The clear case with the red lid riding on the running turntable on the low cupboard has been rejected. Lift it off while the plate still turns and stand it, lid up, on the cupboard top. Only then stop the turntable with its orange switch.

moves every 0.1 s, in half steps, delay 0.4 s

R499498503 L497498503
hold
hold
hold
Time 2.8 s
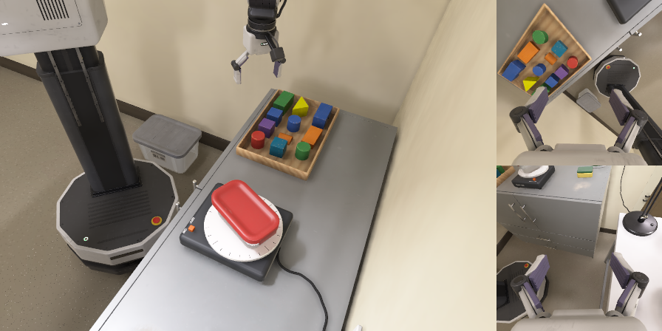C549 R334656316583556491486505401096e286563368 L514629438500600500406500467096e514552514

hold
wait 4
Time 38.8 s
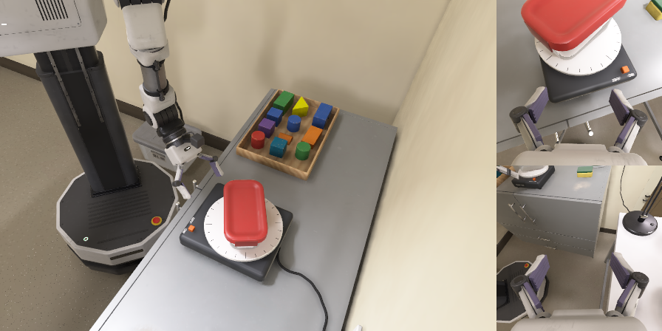C549 R334657316583556491486506401096e286563368 L482678387550571450430500429096e456561412

hold
hold
hold
hold
hold
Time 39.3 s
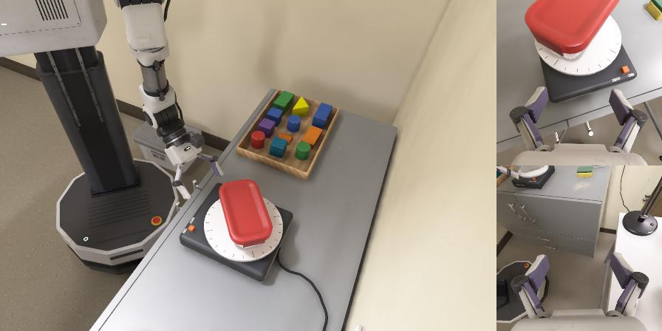C549 R334657316583556491486506401096e286563368 L482678387550571450430500429096e456561412

hold
hold
hold
hold
hold
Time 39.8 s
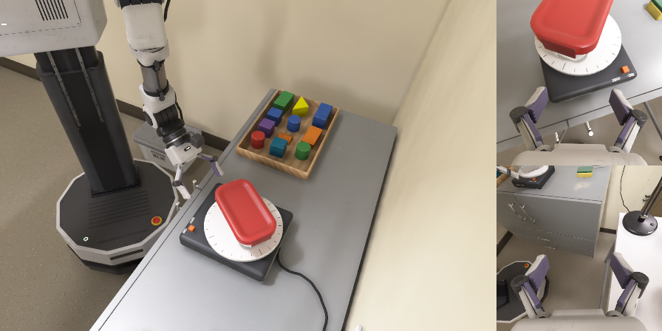C549 R334657316583556491486506401096e286563368 L482678387550571450430500429096e456561412

hold
hold
hold
hold
hold
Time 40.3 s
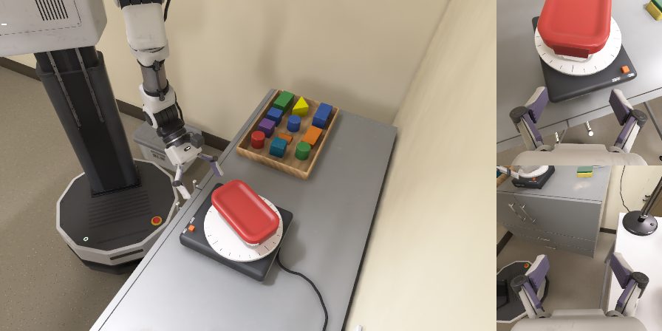C549 R334657316583556491486506401096e286563368 L482678387550571450430500429096e456561412

hold
hold
hold
hold
hold
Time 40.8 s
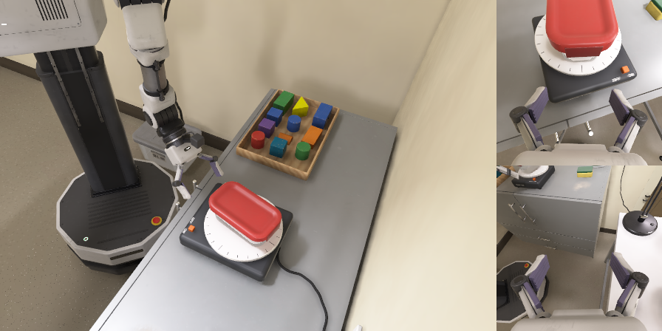C549 R334657316583556491486506401096e286563368 L482678387550571450430500429096e456561412

hold
hold
hold
hold
hold
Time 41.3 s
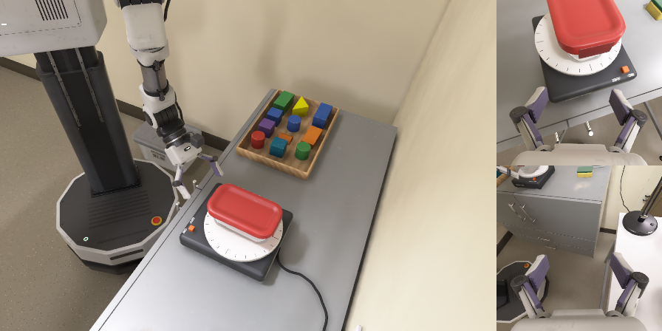C549 R334657316583556491486506401096e286563368 L482678387550571450430500429096e456561412

hold
hold
hold
hold
hold
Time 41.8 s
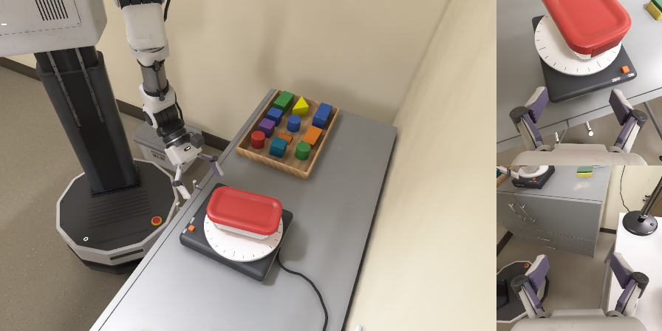C549 R334657316583556491486506401096e286563368 L482678387550571450430500429096e456561412

hold
hold
hold
hold
hold
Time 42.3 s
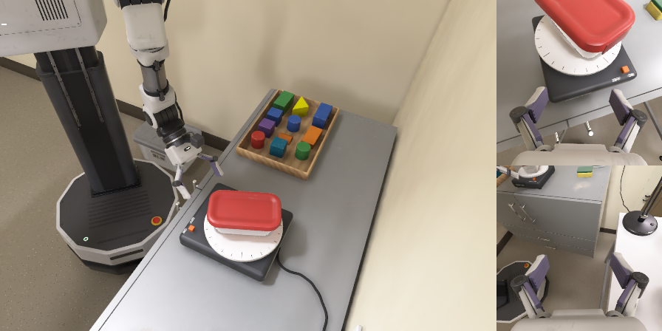C549 R334657316583556491486506401096e286563368 L482678387550571450430500429096e456561412

hold
hold
hold
hold
hold
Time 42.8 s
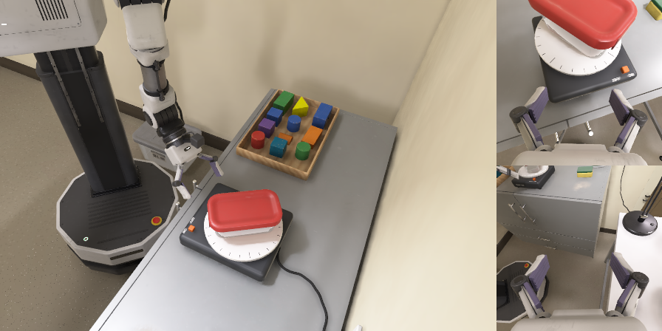C549 R334657316583556491486506401096e286563368 L482678387550571450430500429096e456561412

hold
hold
hold
hold
hold
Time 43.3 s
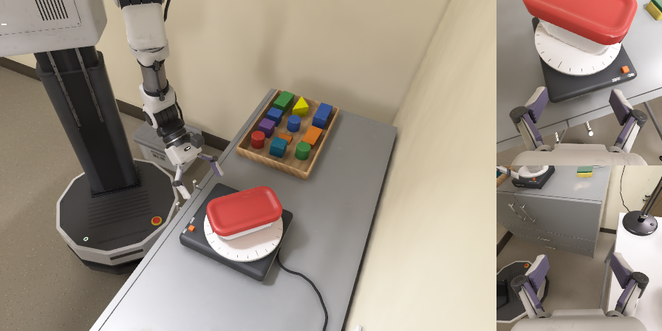C549 R334657316583556491486506401096e286563368 L482678387550571450430500429096e456561412

hold
hold
hold
hold
hold
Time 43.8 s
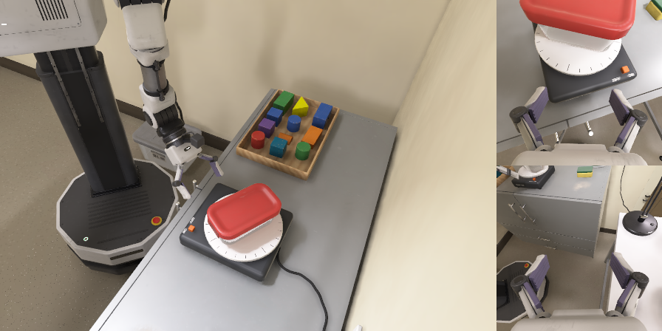C549 R334657316583556491486506401096e286563368 L482678387550571450430500429096e456561412

hold
hold
hold
hold
hold
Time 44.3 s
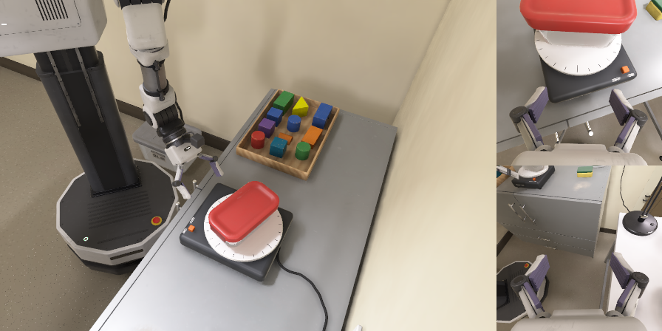C549 R334657316583556491486506401096e286563368 L482678387550571450430500429096e456561412

hold
hold
hold
hold
hold
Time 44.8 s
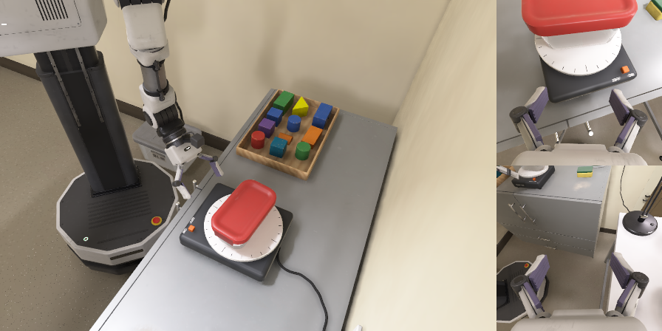C549 R334657316583556491486506401096e286563368 L482678387550571450430500429096e456561412

hold
hold
hold
hold
hold
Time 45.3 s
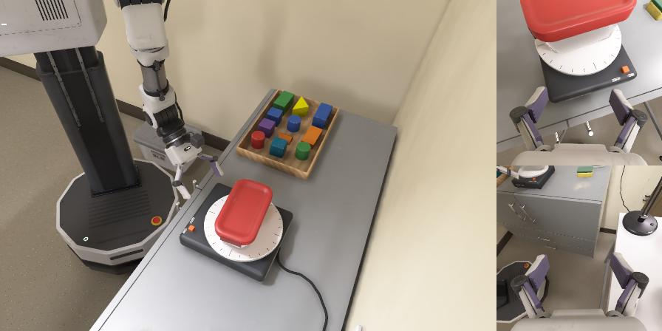C549 R334657316583556491486506401096e286563368 L482678387550571450430500429096e456561412

hold
hold
hold
hold
hold
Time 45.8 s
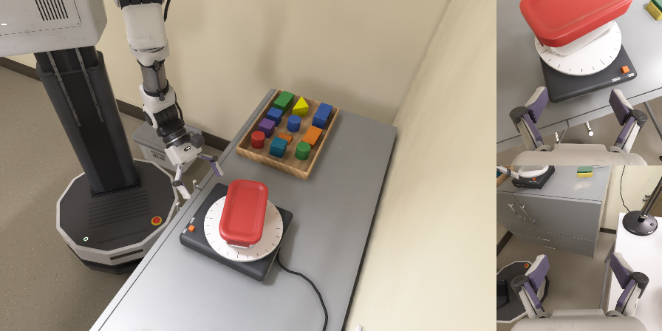C549 R334657316583556491486506401096e286563368 L482678387550571450430500429096e456561412

hold
hold
hold
hold
hold
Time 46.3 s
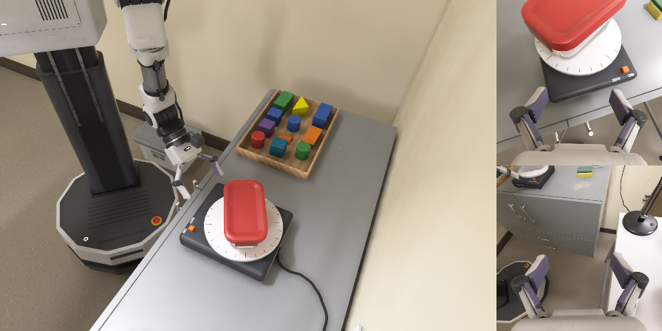C549 R334657316583556491486506401096e286563368 L482678387550571450430500429096e456561412

hold
hold
hold
hold
hold
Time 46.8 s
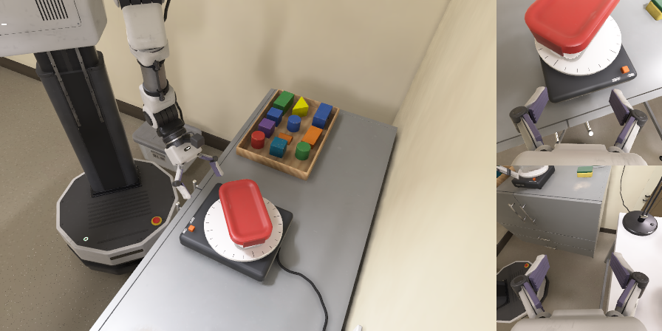C549 R334657316583556491486506401096e286563368 L482678387550571450430500429096e456561412

hold
hold
hold
hold
hold
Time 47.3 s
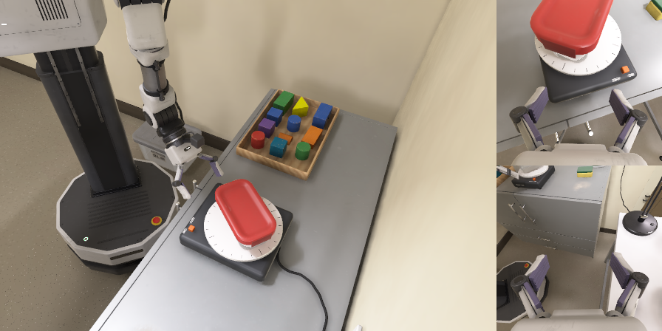C549 R334657316583556491486506401096e286563368 L482678387550571450430500429096e456561412

hold
hold
hold
hold
hold
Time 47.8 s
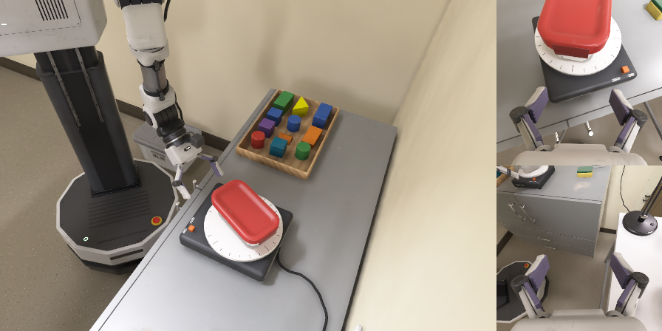C549 R334657316583556491486506401096e286563368 L482678387550571450430500429096e456561412

hold
hold
hold
hold
hold
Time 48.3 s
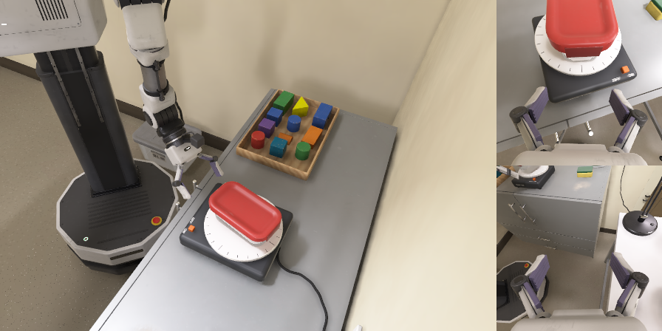C549 R334657316583556491486506401096e286563368 L482678387550571450430500429096e456561412

hold
hold
hold
hold
hold
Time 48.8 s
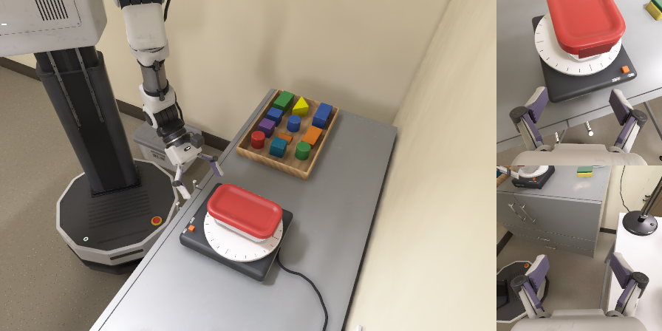C549 R334657316583556491486506401096e286563368 L482678387550571450430500429096e456561412

hold
hold
hold
hold
hold
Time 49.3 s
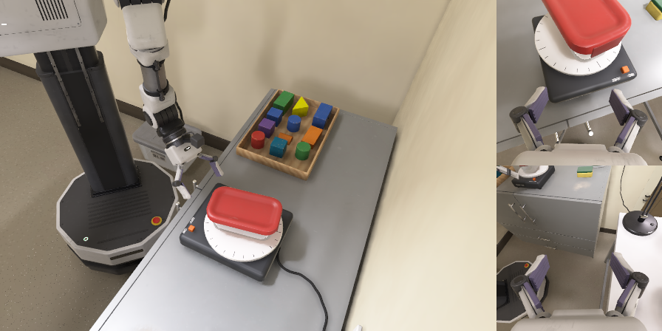C549 R334657316583556491486506401096e286563368 L482678387550571450430500429096e456561412

hold
hold
hold
hold
hold
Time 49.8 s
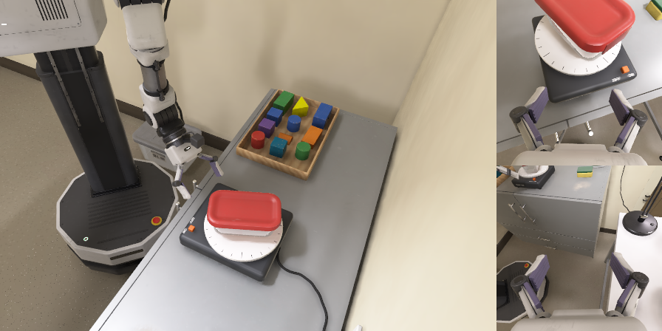C549 R334657316583556491486506401096e286563368 L482678387550571450430500429096e456561412

hold
hold
hold
hold
hold
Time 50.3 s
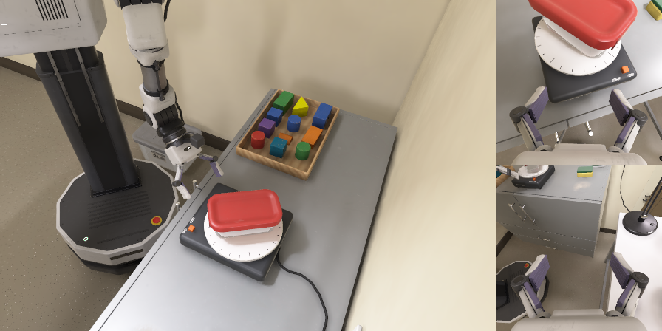C549 R334657316583556491486506401096e286563368 L482678387550571450430500429096e456561412

hold
hold
hold
hold
hold
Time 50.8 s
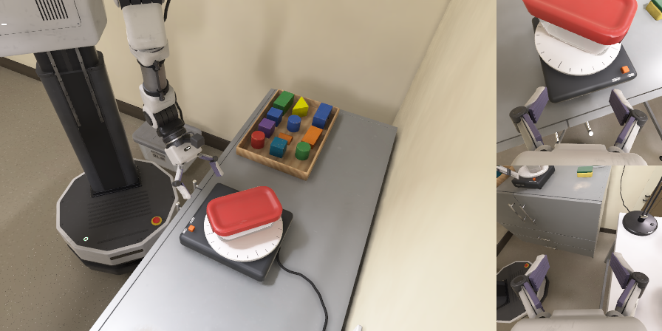C549 R334657316583556491486506401096e286563368 L482678387550571450430500429096e456561412

hold
hold
hold
hold
hold
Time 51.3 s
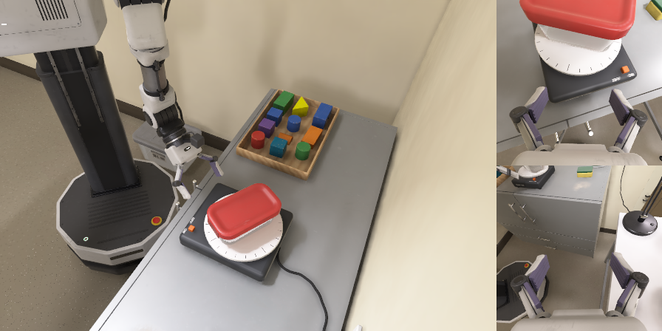C549 R334657316583556491486506401096e286563368 L482678387550571450430500429096e456561412

hold
hold
hold
hold
hold
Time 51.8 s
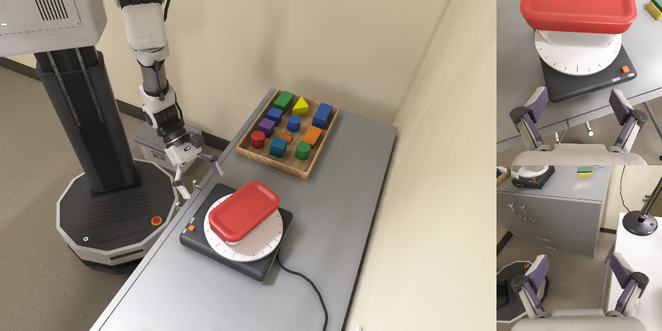C549 R334657316583556491486506401096e286563368 L482678387550571450430500429096e456561412

hold
hold
hold
hold
hold
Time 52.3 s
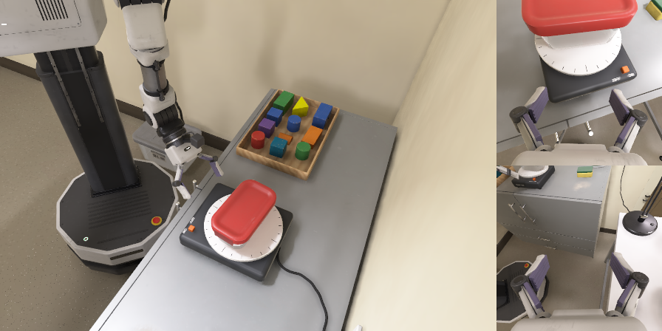C549 R334657316583556491486506401096e286563368 L482678387550571450430500429096e456561412

hold
hold
hold
hold
hold
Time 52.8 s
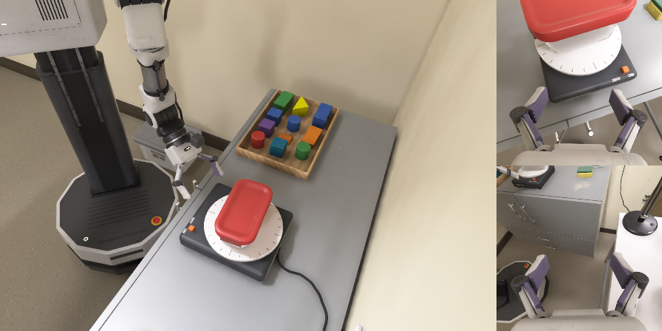C549 R334657316583556491486506401096e286563368 L482678387550571450430500429096e456561412

hold
hold
hold
hold
hold
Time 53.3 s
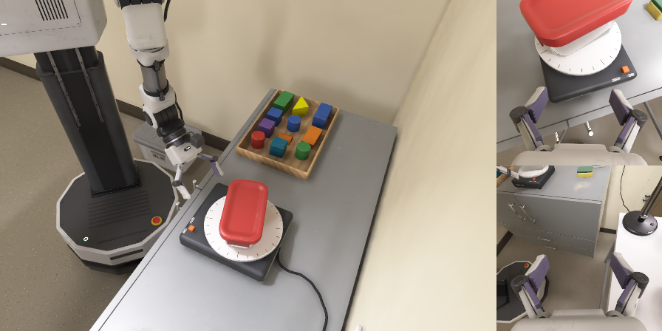C549 R334657316583556491486506401096e286563368 L482678387550571450430500429096e456561412

hold
hold
hold
hold
hold
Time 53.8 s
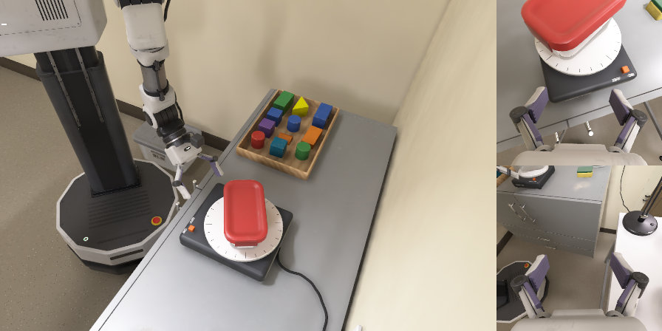C549 R334657316583556491486506401096e286563368 L482678387550571450430500429096e456561412

hold
hold
hold
hold
hold
